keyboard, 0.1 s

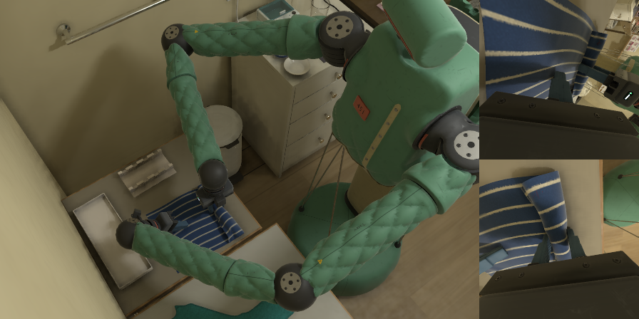R -71 1408 690, 0 100 0, 86 0 51, 32. L -175 1408 621, 64 65 42, 54 -76 35, 0. Base. Camera 2224, 0 85 53, 100 0 0

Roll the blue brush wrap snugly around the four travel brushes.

L> a1 s1 z4
